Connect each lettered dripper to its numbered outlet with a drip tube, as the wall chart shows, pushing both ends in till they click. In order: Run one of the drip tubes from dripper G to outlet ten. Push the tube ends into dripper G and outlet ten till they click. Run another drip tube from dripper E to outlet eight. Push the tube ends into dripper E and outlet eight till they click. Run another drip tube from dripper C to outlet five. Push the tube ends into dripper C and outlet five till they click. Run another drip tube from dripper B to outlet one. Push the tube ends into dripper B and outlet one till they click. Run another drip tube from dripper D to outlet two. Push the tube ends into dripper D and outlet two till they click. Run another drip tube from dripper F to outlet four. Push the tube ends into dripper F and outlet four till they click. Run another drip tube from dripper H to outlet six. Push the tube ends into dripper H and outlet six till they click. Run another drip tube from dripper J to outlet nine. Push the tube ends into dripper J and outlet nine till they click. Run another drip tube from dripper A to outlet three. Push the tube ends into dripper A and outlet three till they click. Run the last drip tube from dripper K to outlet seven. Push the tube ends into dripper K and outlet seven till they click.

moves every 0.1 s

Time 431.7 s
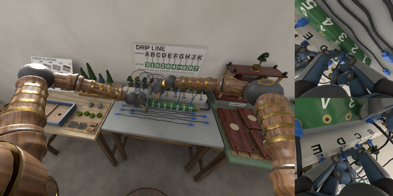C543 R509651445460569561456427553000t500532625i511501674m500473567r483502677e610570335 L487662424516569570488572432000t500468624i514500676m500527567r486499675e387562351

hold
Lt500498496i499500498r501501498
Lt500498497i506500500r494500500
Lt500498497
L500499499i506500500r494500500
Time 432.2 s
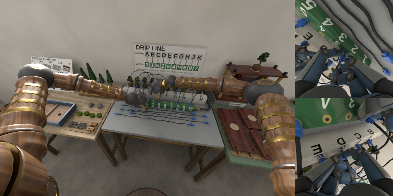C543 R509651445460569561456427553000t500533624i511501674m500473567r483502677e610570335 L487662424517569570488572431000t500467625i519500676m500527567r482499675e387562351

Lt500499495i507500501r494500500
Li504500501r494501500
Lt500499495r494501500
Lr493500501
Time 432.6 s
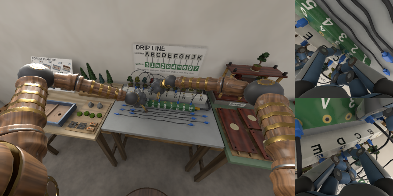C543 R509651445460569561456427553000t500532624i511501674m500473567r483502677e610570335 L487662423516569570488572431000t500468624i524500676m500527567r477500673e387562351

Lt500498496r491499503
Lt500498497r491497504
Lt500498497r494495503
Lt500498497r499494502
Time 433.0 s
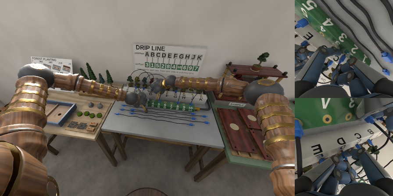C543 R509651445460569561456427553000t500533624i511501674m500473567r483502677e610570335 L487662423516569570489572431000t500467625i524500676m500527567r473500675e387562351

Lr502494501
Lr505494500
Rt500502497i506500500r494500500 Lr505495500
Lr503498500
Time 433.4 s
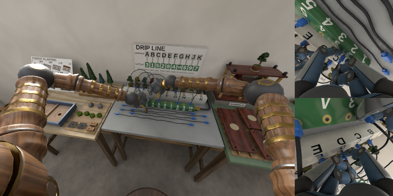C543 R509652445460569561456427553000t500533625i513501673m500473567r481503677e610570335 L486662423516569570489572431000t500467625i524500676m500527567r479496676e387562351

Rt500501495r494500500 Lt500499496r500501500
Rt500501495i506500500r496499501 Lt500499495r496504500
Rt500501495i508500503r499498501 Lt500499496r494507500
Rt500502496i505499504r501497501 Lr494507500
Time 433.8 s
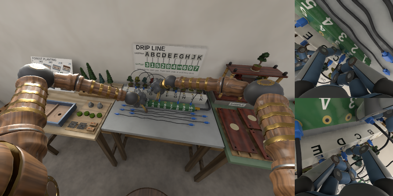C543 R509652445461569561456427553000t500532624i521501675m500473567r476503678e610570335 L486662424516569570488572432000t500467625i524500676m500527567r476501675e387562351

Rt500502497i501499502r501498501 Lt500498497r494504500
Rt500502497i499499502r501498501 Lr495500501
Rt500502497i500500502 L501500499500500499500r496497502
R500500499 Lr500493502
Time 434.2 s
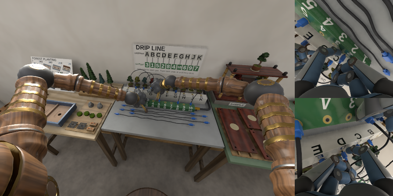C543 R509652445461569561456427553000t500533625i522500679m500473567r477502679e610570335 L487662423517569570489572431000t500467625i524500676m500527567r473501675e387563350

Lr504492501
L500499500t500499496r506491500
Lt500499495r506493500
Rt500501496 Lt500499496r502496500
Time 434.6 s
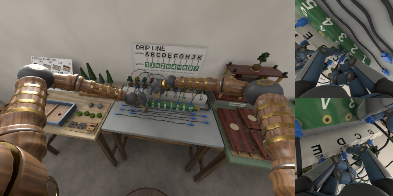C543 R509652445461569561456428553000t500533625i522500679m500473567r477502679e610570335 L486662423517569570489572431000t500467624i524500676m500527567r480494675e386563350

Rt500501495 Lr497501500
R500498499499500501500t500501496 L501497500500501501500t500498497r494506500
R500490501496501502500 L502486502499500503500r494509500
R499482503495500503500t500502497 L502476504499500504500r494509500e512476504
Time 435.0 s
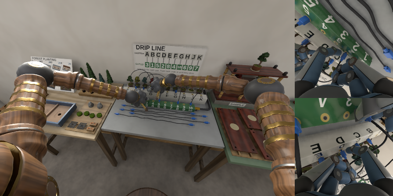C543 R509649446460570559458429556000t500533625i522500679m500473567r477501679e609568335 L487658424515570570487571431000t500467625i524500676m500527567r476502675e387560350

R499485502496500503500t500502497 L502481502r495505501e507481502
Li499500501r501498502e503494501
Lt500499496r506495500
R501499499 Lt500499495i498500501r506496500
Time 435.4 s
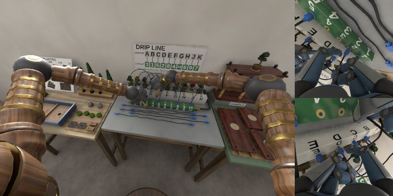C543 R508646446458571557459430558000t500533625i522500679m500473567r477500679e608565335 L487655425514571569486571431000t500467624i523500677m500527567r477501676e389554351

Rt500501496 Lt500499496i499500501r505498500
Rt500501495 L501499499r502499501
R500498498t500501496 Lt500498497i500500501r501500502
Lr499500502
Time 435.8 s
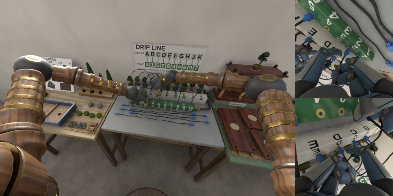C543 R508646446458571557459430558000t500533624i522500679m500473567r477500679e609565335 L487655425514571569486571431000t500467625i523500679m500527567r479500677e389554351

Rt500502497
Rt500502497 Lr499500501
R501499498
Lt500499496
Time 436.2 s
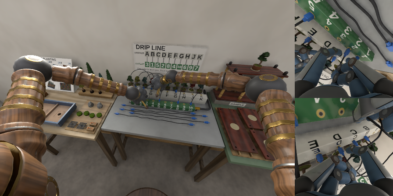C543 R509646446458571557459430558000t500533625i522500679m500473567r477500679e609565335 L487655425514571569486571431000t500467625i523500679m500527567r478500679e389554351

Lt500499495i494500500r506500500
Rt500501496 Lt500499496
Rt500501495 Li494500499r506500499
Rt500501496 Lt500498497i492500497r508500498
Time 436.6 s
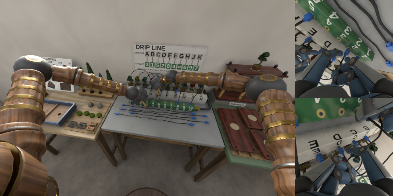C543 R508646446458571557459430558000t500533624i522500679m500473567r477500679e609565335 L487655425514571569486571431000t500467625i517500679m500527567r484500678e389554351

Li492500497r508500497
Rt500502497 Li492500497r509500497
Rt500502497 Li492500497r509500496
Li491500496r510500495
Lt500499495i490500495r512500493
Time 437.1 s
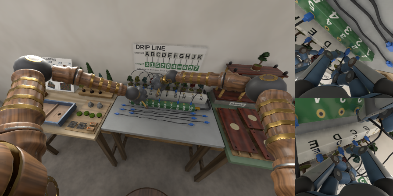C543 R508646446458571557459430558000t500533625i522500679m500473567r477500679e609565335 L487655425514571569486571431000t500467625i511500678m500527567r489500678e389554351

Li489500494
Rt500501496 Lt500499496i488500493
Rt500501495 Lt500498497
Rt500501496
Ri494500500r506500500
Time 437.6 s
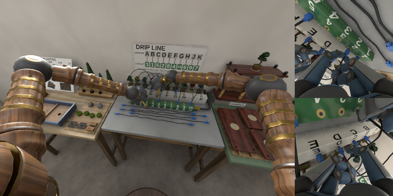C543 R508646446458571557459430558000t500533624i522500679m500473567r478500679e609565335 L487655425514571569486571431000t500467625i511500677m500527567r489500677e389554351

Rt500502497
Rt500502497i494500499r506500500
Ri492500497r508500498
Ri491500497r509500497
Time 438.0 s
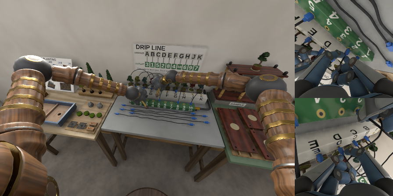C543 R508646446458571557459430558000t500533625i513500678m500473567r486500678e609565335 L487655425514571569486571431000t500467625i511500677m500527567r489500677e389554351

Ri491500497r510500496
Rt500501496i491500496r510500495
Rt500501495i490500494r511499494
Rt500501496i488500493
Rt500502497
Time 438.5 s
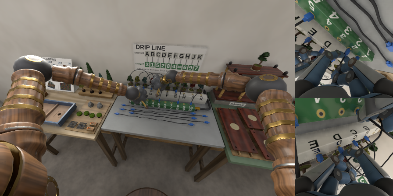C543 R508646446458571557459430558000t500533624i511500677m500473567r489500678e609565335 L487655425514571569486571431000t500467625i511500677m500527567r489500677e389554351

Ri488500493
hold
Rt500501496
hold
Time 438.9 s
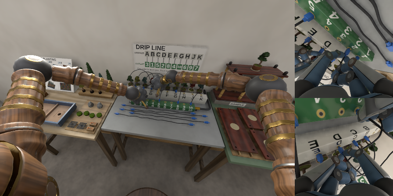C543 R508646446458571557459430558000t500533624i510500677m500473567r488500678e609565335 L487655425514571569486571431000t500467625i511500677m500527567r489500677e389554351

hold
R501501499 L500502499
R501505499501500500500 L500506499
R501509498 L500509498
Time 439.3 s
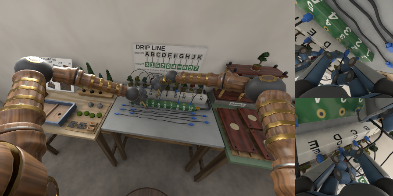C543 R509647447458570558459429557000t500533624i510502677m500473567r488502678e609566335 L487656425514570570486571431000t500467625i511497677m500527567r489497677e389555351

R502512497 L500512498
R502514497 L500513498
R501515498 L500513498i489507494r511508494
R501515498499500499500t500501495i490492494 L500512498t500499496i489509493r512509493
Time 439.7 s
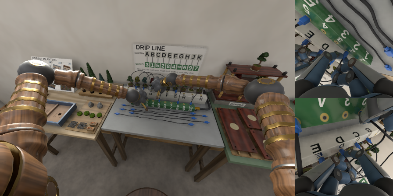C543 R509650447458570558459428557000t500533624i510505677m500473567r488505678e609569336 L487659425514570570486572432000t500467625i510494677m500527567r489494677e389559352

R501514498498500498500t500501496i489491494 L500512498i488509493r512509493
R501514498t500502497i489491493 L500513498t500499495r512509493
Rt500502498i489491493 Lt500499496i488509493r512509493
Rt500502497 Lt500498497i488509493r512509493
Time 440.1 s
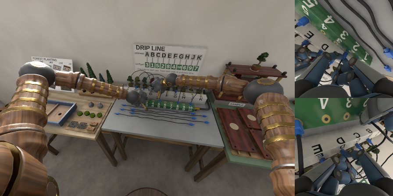C543 R509650447459570558459429557000t500533625i511507676m500473567r489508677e609569336 L487659426514569571486572432000t500467625i510492676m500527567r489491676e389561353

Rt500501495i489491494
hold
R500512499498500499500
hold
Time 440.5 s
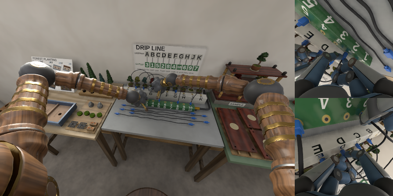C543 R509650447458570558459429557000t500532624i511507676m500473567r489508677e609569336 L487659425514569571486572432000t500467625i510491676m500527567r489490676e388561353

hold
R499509500 L500505500497500500500
R498503501497500499500 L500498501496500500500
R498501501 L500496501
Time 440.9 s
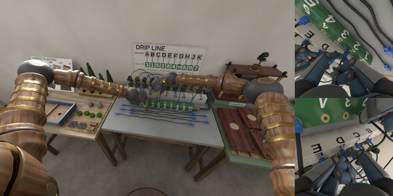C543 R509649446459571556459430558000t500532624i511504676m500473567r489505677e609569336 L487658425514571569486570430000t500467625i510496676m500527567r489495677e388559352

L500498500
Lt500499496i492507497r508508497
R500504499 Li492509497r508509497
Lt500499495i491509496
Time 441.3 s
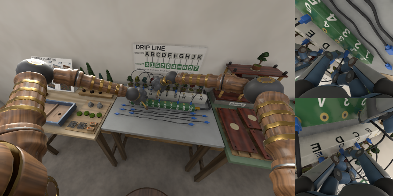C543 R509649446459572556458430558000t500532624i511502676m500473567r489503677e609568336 L487657425514571569486570430000t500467624i511499678m500527567r488499678e388558352

Lt500499496i489509493r510509494
Lt500498497i493507495r506507496
Li506505501r494505501
Li506503501r494504501
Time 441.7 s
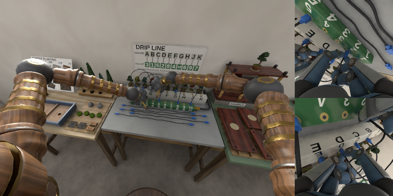C543 R509649446459572556458430558000t500532624i511502676m500473567r489503677e608568336 L487657425514572568486570430000t500467625i513502678m500527567r485501678e388558351

Lt500499496r494503500
L500500499i506498500r494499500
Lt500499495i506497500r494497500e505496502
Lt500499496i506497500
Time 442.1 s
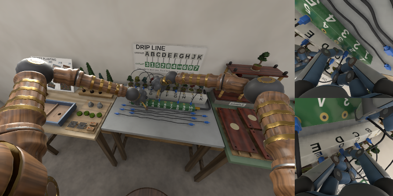C543 R509649446459572556458430558000t500532624i511502676m500473567r489503677e609567335 L487658425514572568486570430000t500467624i520501678m500527567r478501678e389557351

Lr498498500
Lt500498497i501499501
Lt500498497
hold
Lr500500501
hold
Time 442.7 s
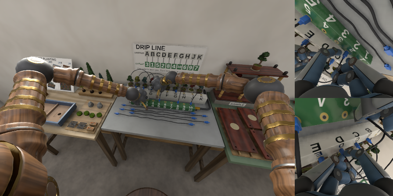C543 R509649446459572556458430558000t500532624i511502676m500473567r489503677e609568335 L487658425514572568486570429000t500467625i522500679m500527567r477500679e389556352

hold
Lt500499496r501500500
L500500500t500499495
Lt500499496
L500501500
Lt500498497
Lt500498497
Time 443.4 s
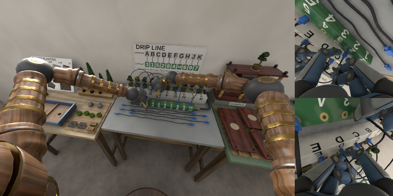C543 R509649446459572556458430558000t500532624i511502676m500473567r489503677e609568336 L487658425514572568486570429000t500467626i522500679m500527567r478500679e389557352

L500499499
Rt500502497i506500501r494500501 Lr499501500
Rt500501495
Lt500499496
Ri506499500r494498500 Lt500499495r500499500
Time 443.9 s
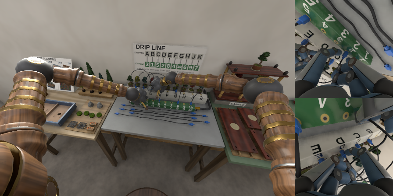C543 R509650446459572556458431559000t500532624i516502677m500473567r483504678e608568335 L487658425514572568486569429000t500467624i522500679m500527567r478501679e389556351

Rt500502496i506499500r494498500 Lt500499496
Rt500502497i506499500r494498500 Lr499498500
Rt500502497i504499501r496498501 Lt500498497r498498501
Rt500502497i502499502r498498501
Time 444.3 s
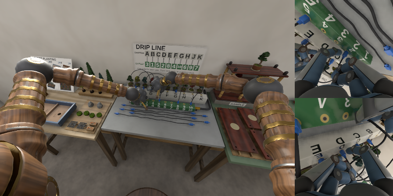C543 R509650446459572556458431559000t500533625i522501677m500473567r478501678e608568335 L487658425514572568486570429000t500467625i522500679m500527567r478499679e389556351

Ri500499502r500499501
Lr498500501
Lr499501500
Rt500501496 Lt500499496
Rt500501495r500499500 Lt500499495r500502500
Rt500501496 Lt500499496
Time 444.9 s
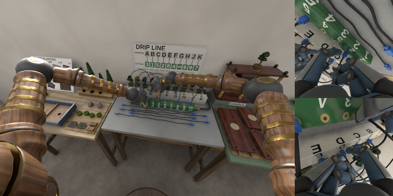C543 R509650446459572556458431559000t500532624i522500679m500473567r478501679e608568335 L486658425514572568486570429000t500467624i522500679m500527567r477501679e389556351

hold
R503496495t500502497 L500496495t500498497
R508491489t500502497e509494496 L498491489r501499500
R515484479e519487490 L494484480500501501500
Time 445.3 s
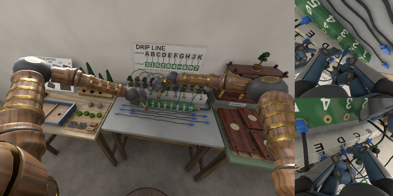C543 R511648443459572556458431559000t500533626i522500679m500473567r478500679e611567334 L486656421514572568486569429000t500467626i522500679m500527567r478501679e388556350

R522479470500499500500e530484483 L490479473500502501500r500499500
R528480466496497497500e531488481 L487480472495507501500
R528482468491493493500t500501496e522490486 L485481477488514503500t500499496e486455480
R525487470487491491500t500501495 L484485482484517505500t500499495e489457480
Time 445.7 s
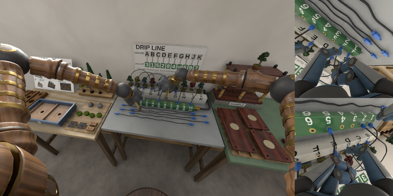C543 R522640430461579548450439561000t500533624i522500679m500473567r478500679e623560327 L479648411520579558473561425000t500467624i522500679m500527567r478500679e380542344

R522489473486491490500t500501496 L485487486484517506500t500499496e493466484
R520492474487491489500 L486490487485516506500e498473488
R520494474488491489500t500502497 L486491489486516507500t500498497e505473492
R522495473488492489500t500502497 L486491490486516507500e505484496
